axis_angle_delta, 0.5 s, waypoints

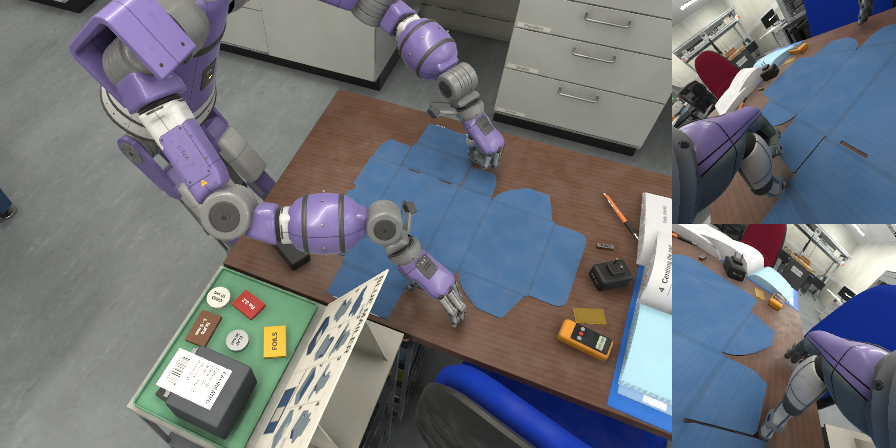R 670 -196 758, 10 -2 -99, 97 -21 10, 96, tips 15 -12 123, 21 105 124, 4 107 126, -13 107 121. L 643 193 752, 5 -2 -100, -92 38 -5, 1, tips 0 -23 120, 20 -36 72, 6 -43 75, -10 -41 66. Base. Camera 768 -765 1771, -29 52 -80, 90 44 -4

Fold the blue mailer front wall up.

right position: -1.3 2.5 0.0; rotation: -0.52 0.12 0.84 0.2; thumb: 0.0 0.0 0.0; index: 0.0 0.1 -0.1; middle: 0.1 0.0 0.0; ring: 0.0 0.0 0.0
left position: -1.6 2.3 -0.1; rotation: -0.99 -0.11 0.12 0.1; gripper: 0.1; thumb: 0.0 0.1 0.0; index: 0.0 0.0 0.0; middle: 0.0 0.0 0.0; ring: 0.0 0.0 0.0
base: 0.0 0.0 0.0
